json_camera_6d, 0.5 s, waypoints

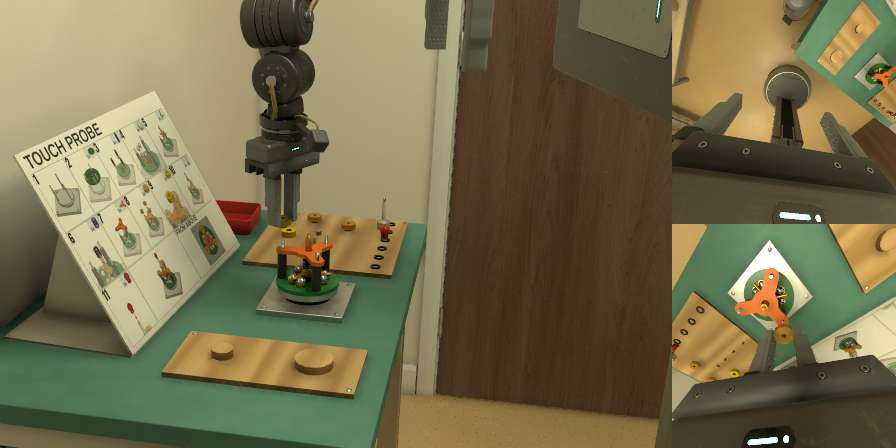R -80 -13 1381, -3 94 34, -64 24 -73, 25. L 110 -166 871, -3 94 34, -18 -34 92, 110. Camera 592, 3 -94 -34
{"right": {"position": [-0.080, -0.013, 1.381], "rotation": [0.771, 0.237, -0.591, -0.636, 0.243, -0.732], "gripper": 0.025}, "left": {"position": [0.110, -0.166, 0.871], "rotation": [-0.983, 0.037, -0.182, -0.184, -0.343, 0.921], "gripper": 0.110}}

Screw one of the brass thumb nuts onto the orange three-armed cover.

{"right": {"position": [-0.080, 0.011, 1.390], "rotation": [0.771, 0.236, -0.591, -0.636, 0.244, -0.732], "gripper": 0.015}, "left": {"position": [0.110, -0.166, 0.871], "rotation": [-0.982, 0.037, -0.184, -0.185, -0.343, 0.921], "gripper": 0.110}}
